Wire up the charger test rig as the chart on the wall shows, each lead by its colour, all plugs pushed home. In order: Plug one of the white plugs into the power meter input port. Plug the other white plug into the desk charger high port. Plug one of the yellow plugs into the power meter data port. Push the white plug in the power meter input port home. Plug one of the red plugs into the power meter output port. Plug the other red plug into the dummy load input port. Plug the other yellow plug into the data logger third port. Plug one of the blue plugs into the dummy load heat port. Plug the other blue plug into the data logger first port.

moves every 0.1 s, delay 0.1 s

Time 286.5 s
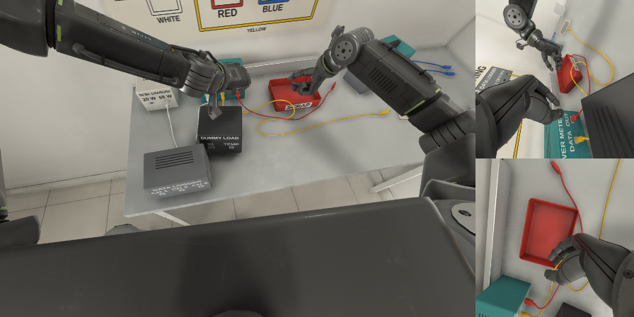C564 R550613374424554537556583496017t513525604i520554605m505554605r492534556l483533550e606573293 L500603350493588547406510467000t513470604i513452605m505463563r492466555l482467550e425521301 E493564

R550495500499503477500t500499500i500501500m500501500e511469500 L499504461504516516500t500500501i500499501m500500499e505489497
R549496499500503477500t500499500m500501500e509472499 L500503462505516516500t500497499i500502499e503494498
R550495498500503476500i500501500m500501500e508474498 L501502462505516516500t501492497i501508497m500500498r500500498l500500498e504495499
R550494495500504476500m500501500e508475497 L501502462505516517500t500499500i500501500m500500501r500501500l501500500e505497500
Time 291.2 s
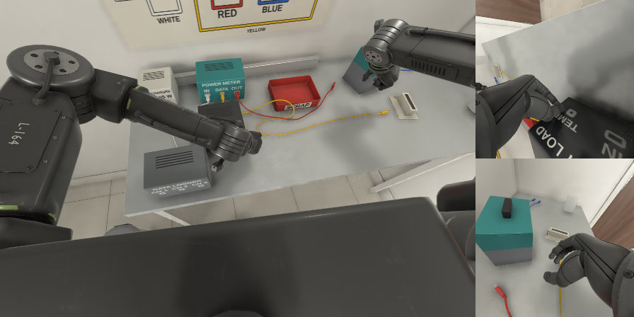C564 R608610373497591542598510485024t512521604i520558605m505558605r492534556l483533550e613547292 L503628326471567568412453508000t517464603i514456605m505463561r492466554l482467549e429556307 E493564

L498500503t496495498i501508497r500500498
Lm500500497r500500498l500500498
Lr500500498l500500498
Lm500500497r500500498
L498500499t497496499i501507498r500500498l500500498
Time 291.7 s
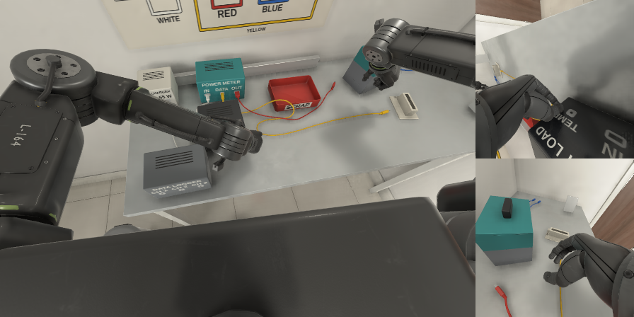C564 R608610373497591542598510485024t512521604i520558605m505558605r492534556l483533550e613547292 L504628327470567568412453507000t517463603i514456605m505463556r492466550l482466545e429557307 E493564

L499500494t497497499i501506498m500500498r500500498
L500491490m500499498r500499498l500499498
L501475487t497505501i500498500m500502505r500500503l500501504
L502457487t497504501m500501508l500501503
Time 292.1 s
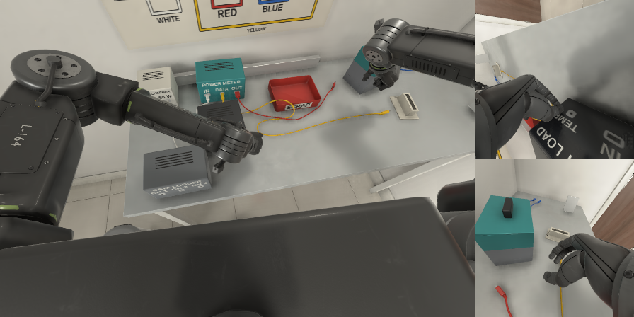C565 R608610373497591541598510485024t512521604i520558605m505558605r492534556l483533550e613547291 L504627324470567568412453507000t516464603i514456605m505463554r492466548l482466544e429557306 E493564

L499505501t497503501m500500507
Lr500500502l500500501
Ll500500501
Lr500500502l500500501
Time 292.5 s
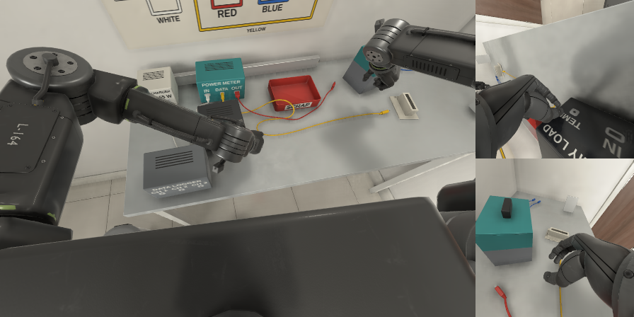C564 R608610373497591542598510485024t512521604i520558605m505558605r492534556l483533550e613547292 L504626324470567568412453507000t513468604i514454605m505464562r492466552l482467547e429556307 E493564

Ll500500501
L500498496t500505500i499495500r500500502l500500501
L501493492t500506500i499493500l500500501
L502484489t500504500i499496500l500500502
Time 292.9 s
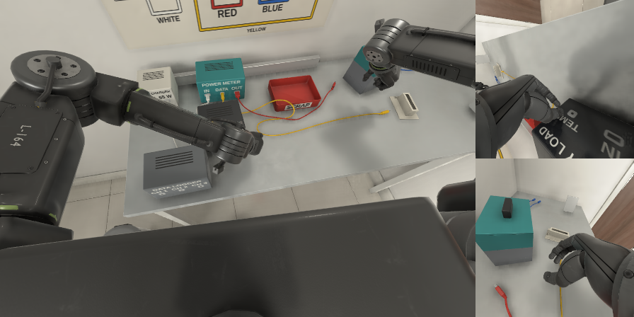C564 R608610373497591542598510485024t512521604i520558605m505558605r492534556l483533550e613547291 L504626324470566569412453507000t513470604i513451605m505463562r492466554l482467549e429557307 E493564

L502469489e501480502
L501457491t500499500e500469502
L501450495499499499500t501493499i501505499l501500500
L500453499498497497500t500499500i500500501
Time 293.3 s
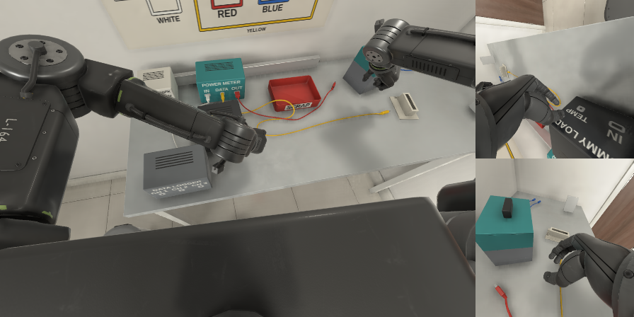C564 R608610373497591542598510485024t512521604i520558605m505558605r492534556l483533550e613547291 L505616321470566569412453507004t513472604i513449605m505463562r492466555l482467550e429552307 E493564

L500464506495493493500t501494498i501505498
L499476511492490490500t500494498i501506498m500500499r499500499l500500499
L498487514490487488500t500497499i500504499
L498492516490486487500t499504501i499497501m499500500r499500500
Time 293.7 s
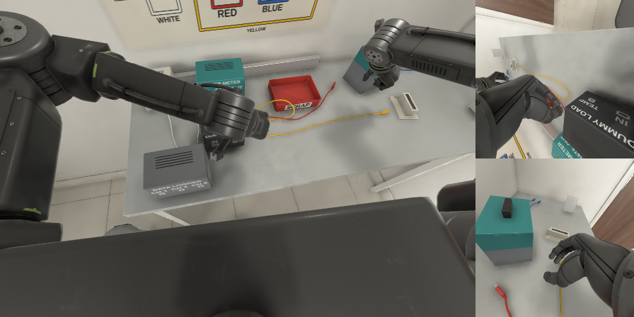C564 R608610373497591542598510485024t512521604i520558605m505558605r492534556l483533550e613547291 L505604323471573562408461502000t513466603i514455604m505463562r492466555l482467550e426545306 E493564

L498494516490486486500t499507502i499494502m500500501r500500501l500500501
L498493517490486486500m500500501
L497493517490486486500
L497493517490486486500i500498500
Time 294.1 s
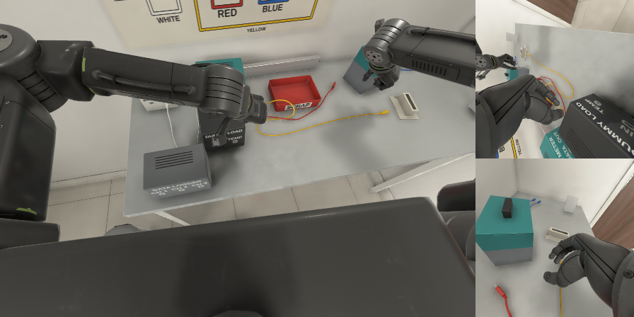C564 R608610373497591542598510485024t512521604i520558605m505558605r492534556l483533550e613547291 L505603328474584547403476490003t512472604i513450606m505463562r491466555l482467550e421547305 E493564

L497493517490486486500
L498494517490486486500t501501500
L499494517490486486500
L500494517490486486500t500501500
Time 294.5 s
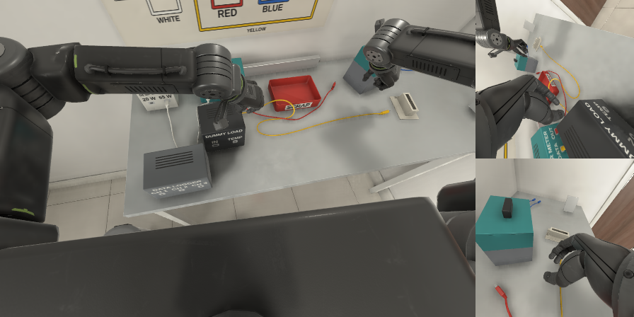C564 R608610373497591542598510485024t512521604i520558605m505558605r492534556l483533550e613547291 L505600335483594531404491475005t513473605i513448605m505463562r492466555l482467550e416551303 E493564

L500494517490486486500
L499493517490486486500t500501500i500499500
L499494517490486486500
L499495516490486486500e497507498
